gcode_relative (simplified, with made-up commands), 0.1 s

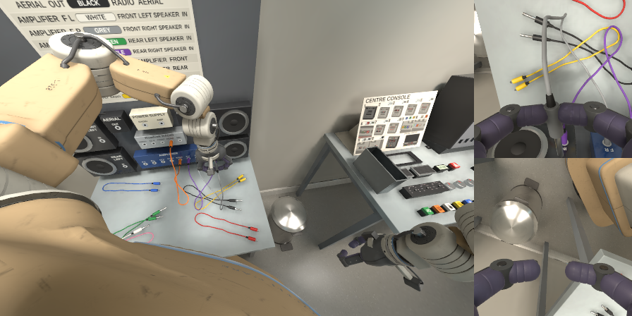R 314 -215 169, 11 18 -98, -84 54 0, 20, tips 0 -19 130, 0 18 131. L 364 248 221, 13 -3 -99, -57 82 -9, 6, tips 0 11 128, 0 -11 128. Base. Head 26 50. Camera 86 33 712, 57 28 -77, 43 -90 0

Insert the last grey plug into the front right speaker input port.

T1 G91 G1 X0.0 Y0.0 Z0.0 A0.0 B0.0 C0.0 S20.4
T2 G91 G1 X19.5 Y12.4 Z9.0 A-0.3 B-0.2 C-1.8 S0.4
